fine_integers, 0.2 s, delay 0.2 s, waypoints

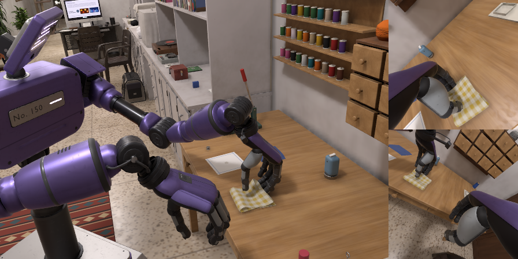R 971 -125 147, 0 0 -100, 82 57 0, 46, tips 27 46 218, 37 118 220, 7 118 219, -22 119 212, -48 122 191. L 996 289 47, -24 -19 -95, -75 -59 30, 55, tips 27 -41 218, 37 -125 220, 7 -120 219, -22 -119 213, -48 -122 192. Camera 1422 -812 860, -48 77 -42, 86 50 -9
97089,-12517,14688,14520,27805,12,4581,2667,4562,21764,3657,11752,21954,696,11776,21916,-2177,11852,21244,-4850,12190,19064,99593,28921,4661,25738,-12452,-1967,5487,2669,-4145,21753,3660,-12498,21989,704,-12005,21861,-2152,-11934,21299,-4832,-12242,19194

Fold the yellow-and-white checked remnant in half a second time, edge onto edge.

97045,-12594,14787,14520,27807,11,4611,2681,4594,21739,3655,11753,21957,697,11775,21911,-2176,11857,21240,-4850,12194,19062,100647,29949,4798,26126,-12529,-1644,6023,2657,-3795,21758,3647,-12591,21942,707,-12541,21907,-2160,-12612,21302,-4785,-12943,19094
